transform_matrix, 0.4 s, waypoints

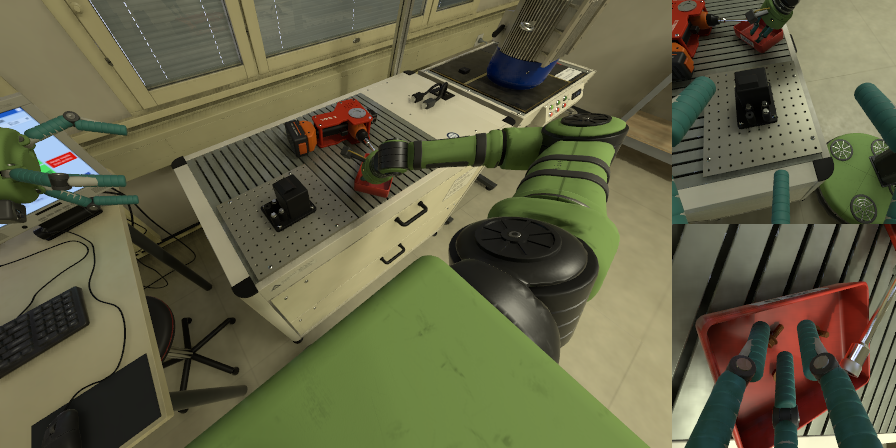R 467 -439 23, 55 -29 -79, 70 -37 62, 25. L 466 43 305, -17 -89 -43, -92 -2 39, 102. Camera 107 -43 521, 45 -34 -83, -60 -80 0
right matrix: 0.465 0.696 0.547 0.467 0.885 -0.366 -0.288 -0.439 0.000 0.618 -0.786 0.023; gripper: 0.025
left matrix: 0.357 -0.919 -0.167 0.466 -0.461 -0.018 -0.887 0.043 0.813 0.394 -0.430 0.305; gripper: 0.102

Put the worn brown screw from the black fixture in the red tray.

right matrix: 0.452 0.701 0.551 0.451 0.892 -0.355 -0.279 -0.427 0.000 0.618 -0.786 0.103; gripper: 0.052
left matrix: 0.357 -0.919 -0.167 0.465 -0.460 -0.018 -0.888 0.043 0.813 0.394 -0.429 0.305
